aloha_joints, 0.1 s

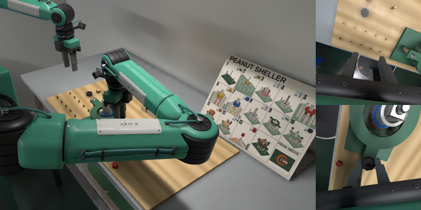R joints 79 39 -78 121 -95 99 152, 472 -127 128, 0 0 -100, 95 31 0, 27. L joints 119 46 -114 115 107 -79 63, 515 211 201, 0 0 -100, 0 -100 0, 44. Torso joints 629. Camera -71 -777 723, 63 55 -54, 66 -75 1
[2.076, 0.809, -1.996, 2.007, 1.862, -1.387, 1.095, 0.40, 1.382, 0.677, -1.359, 2.106, -1.653, 1.724, 2.661, 0.25, 0.629]

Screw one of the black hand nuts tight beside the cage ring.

[2.076, 0.809, -1.997, 2.007, 1.862, -1.387, 1.095, 0.40, 1.382, 0.677, -1.358, 2.104, -1.652, 1.725, 2.659, 0.38, 0.629]
